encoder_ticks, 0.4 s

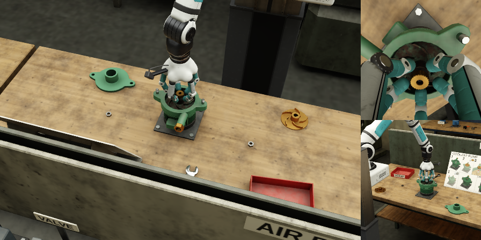R joints 23 42 107 0 31 169, 526 -196 132, 0 1 -100, -98 21 0, 35, tips 0 -26 147, 24 -8 147, 15 20 147, -15 20 147, -24 -8 146. Torso joints 830. Base. Camera 1416 53 1090, -62 -17 -76, -27 96 1
2309,2527,3269,2053,2398,3970,35,0,-26,147,24,-8,147,15,20,147,-15,20,147,-24,-8,146,830,0,0,2048

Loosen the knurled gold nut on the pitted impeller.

2309,2529,3267,2052,2399,3964,27,0,-21,147,20,-6,147,12,17,147,-12,17,147,-21,-7,146,830,0,0,2048
